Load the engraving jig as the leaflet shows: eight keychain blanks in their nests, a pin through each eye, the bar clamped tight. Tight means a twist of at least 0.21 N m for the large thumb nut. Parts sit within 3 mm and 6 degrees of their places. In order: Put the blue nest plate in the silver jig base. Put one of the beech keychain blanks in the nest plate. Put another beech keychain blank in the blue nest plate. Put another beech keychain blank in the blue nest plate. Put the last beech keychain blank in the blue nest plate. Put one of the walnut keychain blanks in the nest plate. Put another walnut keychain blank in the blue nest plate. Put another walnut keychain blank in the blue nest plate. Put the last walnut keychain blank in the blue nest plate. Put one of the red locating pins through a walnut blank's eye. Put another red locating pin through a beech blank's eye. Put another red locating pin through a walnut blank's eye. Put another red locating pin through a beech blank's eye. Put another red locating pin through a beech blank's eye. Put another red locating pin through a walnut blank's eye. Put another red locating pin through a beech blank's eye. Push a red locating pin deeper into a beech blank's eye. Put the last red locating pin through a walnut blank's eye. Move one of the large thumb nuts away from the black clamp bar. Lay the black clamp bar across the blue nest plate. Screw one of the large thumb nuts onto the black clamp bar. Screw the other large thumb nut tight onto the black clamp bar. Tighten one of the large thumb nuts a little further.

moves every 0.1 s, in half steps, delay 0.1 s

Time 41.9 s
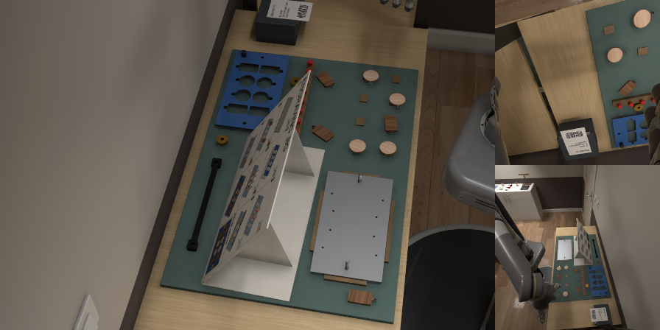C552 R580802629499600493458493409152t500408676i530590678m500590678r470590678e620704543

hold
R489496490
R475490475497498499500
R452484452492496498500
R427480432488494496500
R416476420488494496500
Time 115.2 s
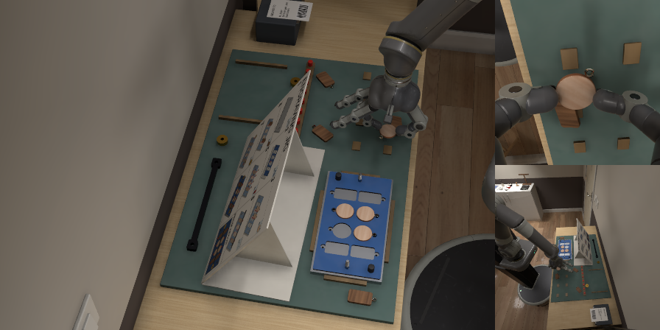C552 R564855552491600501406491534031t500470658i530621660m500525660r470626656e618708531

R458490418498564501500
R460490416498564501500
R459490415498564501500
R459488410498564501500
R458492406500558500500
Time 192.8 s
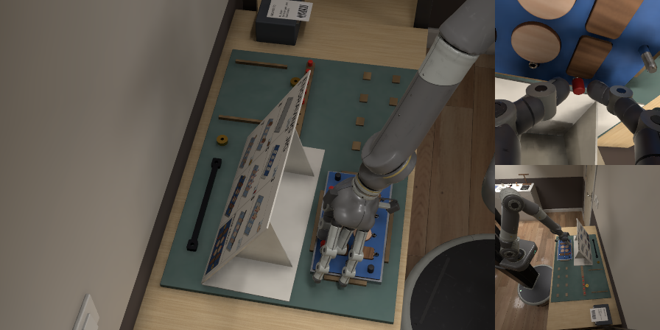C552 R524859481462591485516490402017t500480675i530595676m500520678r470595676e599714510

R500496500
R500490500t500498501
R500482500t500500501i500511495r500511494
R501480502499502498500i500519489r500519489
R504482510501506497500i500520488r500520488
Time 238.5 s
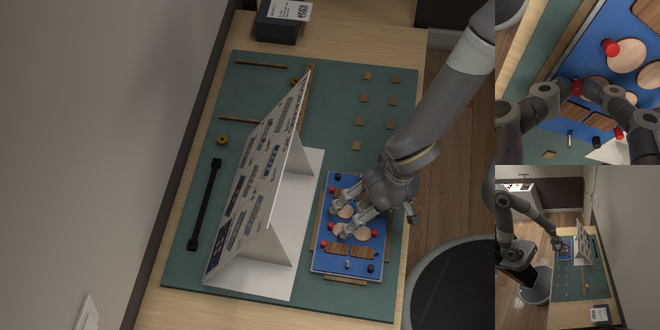C552 R555858498482597513409488461008t500483676i530595677m500514678r470595676e611709509

Rt500499500m500501500
Rt500498500m500502500
Rt500497500m500504500
Rt500496500i500502499m500505500r500502499
Rt500495500i500516491m500507500r500515492
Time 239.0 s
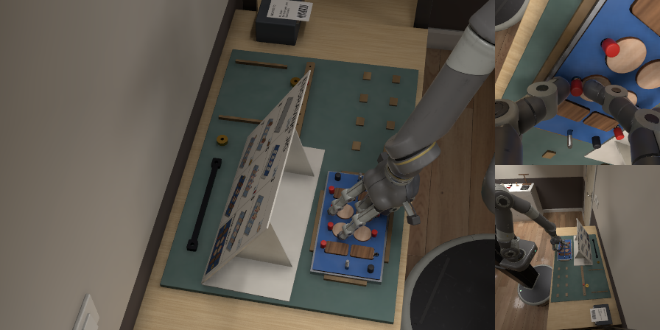C552 R555858498482597513409488461013t500480676i530595677m500517678r470595676e611709509

Rt500497500i500519489m500507500r500517491
Ri500519488m500503500r500516490
Ri500515489r500515489
Ri500511491m500499500r500512490
R500496500i500507494r500509493
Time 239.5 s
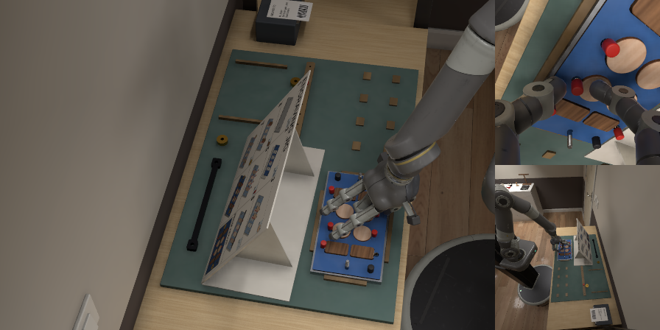C552 R555858498482597513409488461023t500476676i530617663m500523678r470615664e611709509

R500492500i500504497
R501486502
R501480502
R502476499
R498480489499500498500r500501500
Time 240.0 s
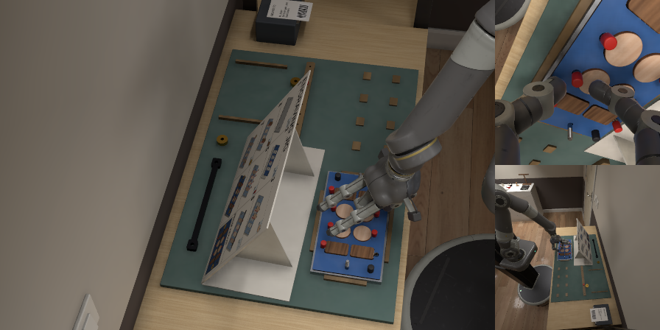C552 R555855499481597513409488461022t500476676i530625657m500522678r470624657e614708509

R492490468497500495500
R486502447494500494500
R487518445496502493500
R493528455497502495500
R497526476
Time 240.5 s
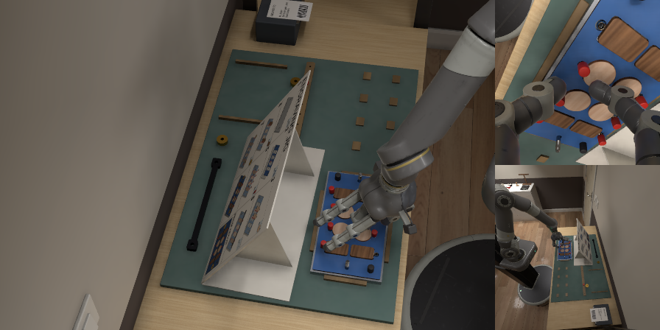C552 R552855488486599510408491462022t500476676i530625657m500522678r470624658e610710508

R497518492
R500508500
hold
hold
Rt500506500m500495500
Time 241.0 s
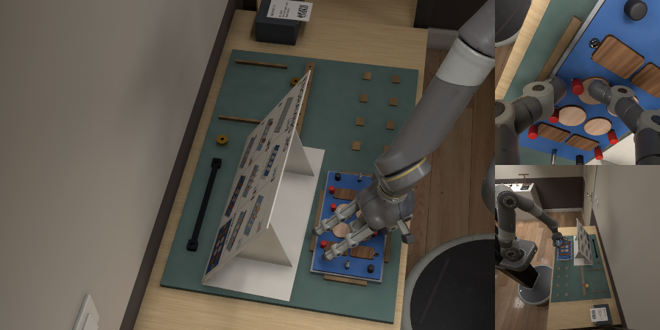C552 R552858485486599509408490462022t500476676i530625657m500522678r470624658e606712506

hold
R500502500t500506500m500495500
R500504500t500506500m500495500
R500502500t500501500m500495500
R498500501m500495500
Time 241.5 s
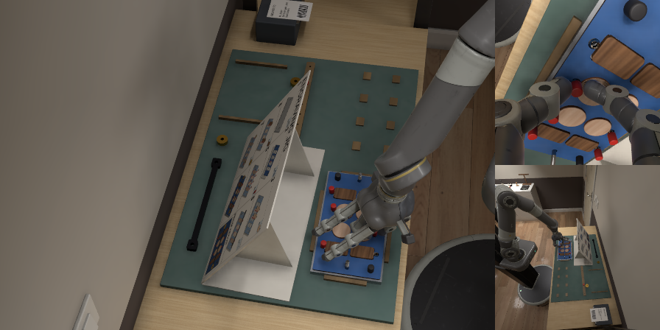C552 R552859485486599509408490462010t500483676i530625657m500516678r470624658e605712506

R498498501m500495500
R501496502497500499500m500495500
R500494504487498501500m500498500
R501496509479500504500t500505498i500499501m500496498r500499500
R501498509485500502500t500507497i500495504m500493496r500496503
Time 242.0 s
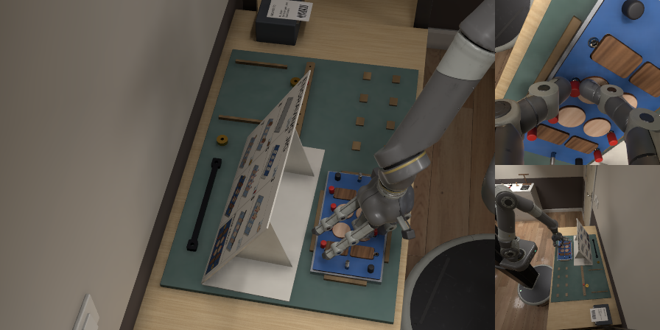C552 R552858486486599503408488463007t500481677i530625657m500512679r470624658e607711508

Rt500507498i500492507m500492497r500493506
Ri500492506r500495504
Ri500492506m500496499r500497502
hold
Rt500501500i500494504m500498499r500498501
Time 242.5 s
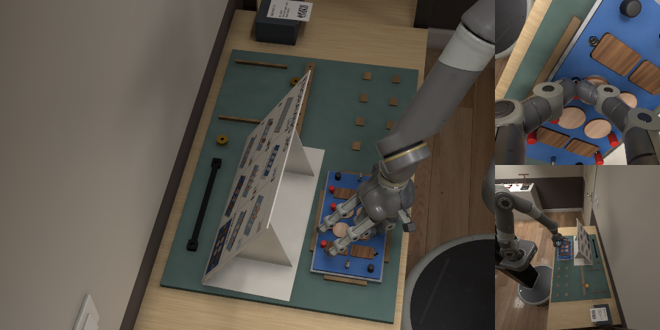C552 R552858487485599498408485463000t500487675i530614666m500507677r470613666e608710511

R498500501t500502500m500497499r500497502
R500500500i500496503m500496498r500496503
R499502498i500496503m500497499r500495503
R498506497i500497502r500497502
R499508498i500501499m500498500r500500499
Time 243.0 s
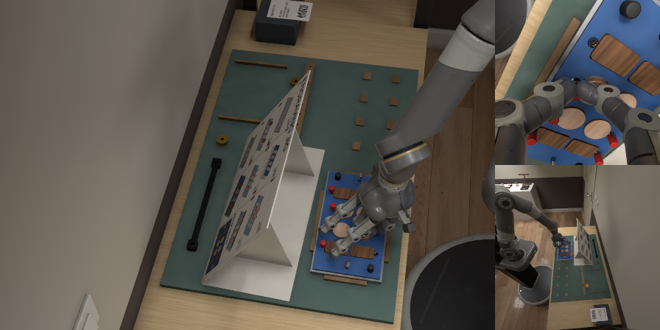C552 R552858486485599498408485463000t500487675i530608670m500507677r470608670e608710511

Ri500503498m500498499r500500499
Ri500502498m500499500r500501499
Ri500501499
Rm500499500r500502499
R500500500t500502499m500498499
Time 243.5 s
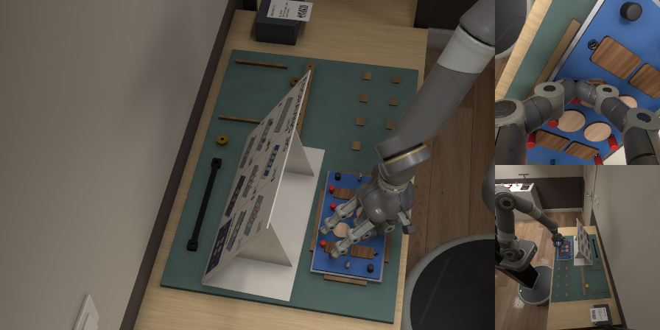C552 R552858486485599498408486463000t500488675i530609669m500506676r470609669e607710511

Ri500499500r500499501
Ri500498501r500498501
hold
hold
Rt500502500m500498500
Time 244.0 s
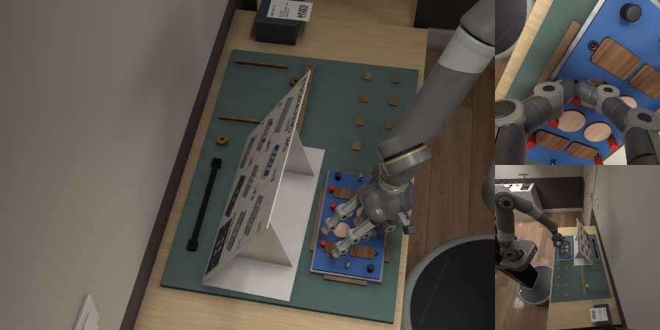C552 R552858486485599498408485463000t500487675i530607670m500507676r470607670e607710511

Rt500501500i500501500m500499500r500501500
Rt500498500i500502499m500503500r500502499
Rt500496500m500506500
Rt500494500i500501499m500507501r500502499
Rt500491500i500508494m500512501r500508494
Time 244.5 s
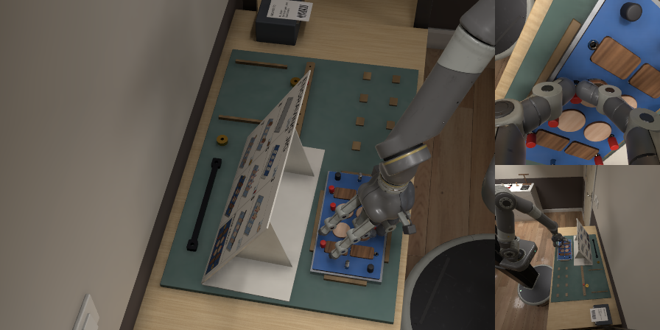C552 R552858486485599498408486463001t500485675i530609669m500509676r470609669e607710511

Ri500512491m500514502r500511492
Ri500512491m500512501r500511491
Ri500508494m500504501r500508494
Ri500505496r500505496
Rm500498500
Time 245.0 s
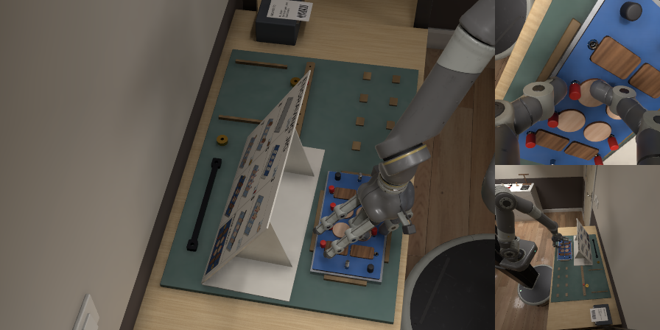C552 R552858486485599498408485463023t500477675i530623659m500523678r470623658e607710511

Rr500501499
Ri500501499
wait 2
R499502506
R497504511
R499502510501502497500
Rt500499501
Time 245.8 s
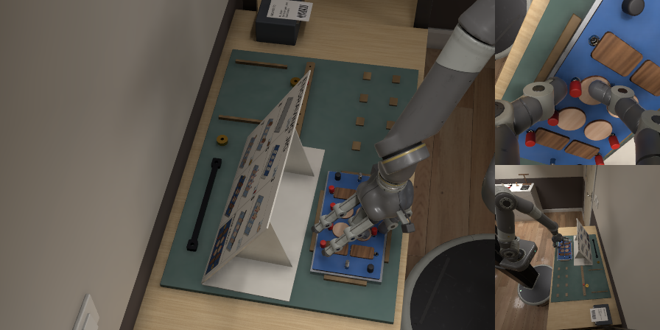C552 R552859487485599498408486463021t500477675i530624657m500522678r470624657e607711511

R500502500500500500500
hold
hold
Rt500503500m500497500
Rt500504500m500496500
Rt500504500m500496500
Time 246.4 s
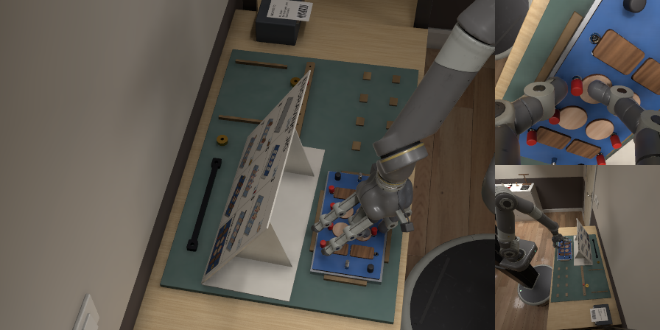C552 R552859487486599499408487464019t500478676i530624657m500520678r470624657e607711511

Rt500504500m500496500
Rt500504500m500496500
Rt500504500m500496500
Rt500499500m500496500
Rt500502499i500499501m500497499r500499501
